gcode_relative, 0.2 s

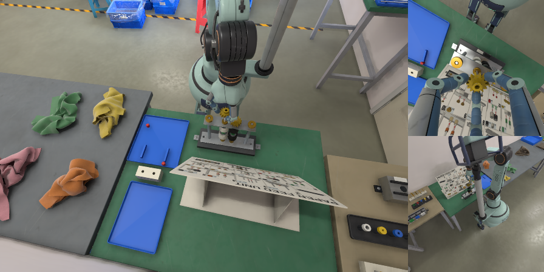R 267 68 982, -3 -1 -100, 2 100 -1, 34, tips 0 -24 146, 23 12 147, -21 13 146. Base. Camera 635 81 1484, -46 -11 -88, -19 98 -3

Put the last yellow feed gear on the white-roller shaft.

G91 G1 X-0.1 Y0.8 Z-8.6 A0.0 B0.0 C0.0 S19.3
